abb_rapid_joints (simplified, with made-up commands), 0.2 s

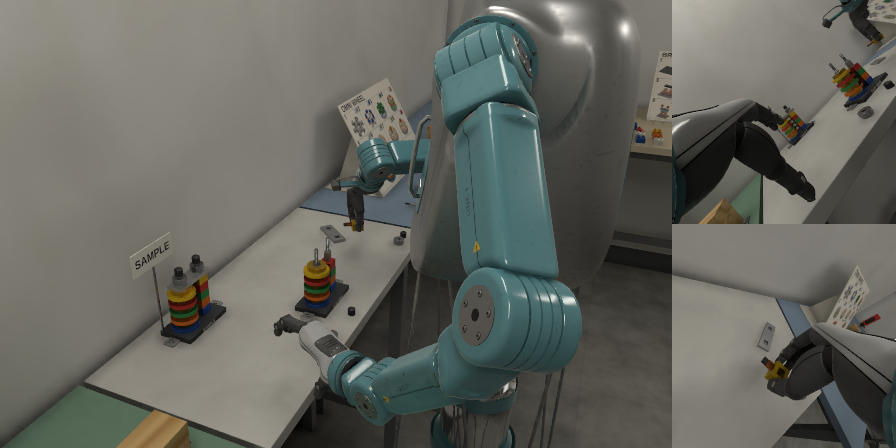R joints 6 27 -43 113 -14 -107 101, 335 -249 97, 0 -1 -100, 49 -87 1, 22, tips 15 27 125, 21 64 125, 4 64 126. L joints -27 53 -33 98 40 32 -10, 274 250 82, 55 -33 -77, -66 40 -64, 96, tips 15 12 123, 21 -106 124, 4 -106 125. Torso joints 460. Base. Camera -36 970 710, 30 -85 -44, -94 -33 0
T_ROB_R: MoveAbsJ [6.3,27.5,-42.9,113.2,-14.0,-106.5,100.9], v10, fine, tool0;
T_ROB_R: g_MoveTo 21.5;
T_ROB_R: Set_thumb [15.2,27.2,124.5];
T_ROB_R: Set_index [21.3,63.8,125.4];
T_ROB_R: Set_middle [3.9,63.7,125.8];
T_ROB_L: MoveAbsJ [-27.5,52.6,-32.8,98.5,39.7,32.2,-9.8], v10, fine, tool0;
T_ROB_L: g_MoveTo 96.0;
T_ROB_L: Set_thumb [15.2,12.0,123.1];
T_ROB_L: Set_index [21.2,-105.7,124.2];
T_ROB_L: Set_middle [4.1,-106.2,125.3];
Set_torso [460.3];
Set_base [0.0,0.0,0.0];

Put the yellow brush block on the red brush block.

T_ROB_R: MoveAbsJ [7.9,28.7,-46.4,117.0,-13.8,-105.5,95.8], v150, fine, tool0;
T_ROB_R: g_MoveTo 7.1;
T_ROB_R: Set_thumb [16.1,38.1,122.1];
T_ROB_R: Set_index [20.9,57.0,123.6];
T_ROB_R: Set_middle [4.0,59.3,124.4];
T_ROB_L: MoveAbsJ [-27.5,52.6,-32.8,98.5,39.7,32.1,-9.8], v10, fine, tool0;
Set_base [-0.1,0.1,0.0];
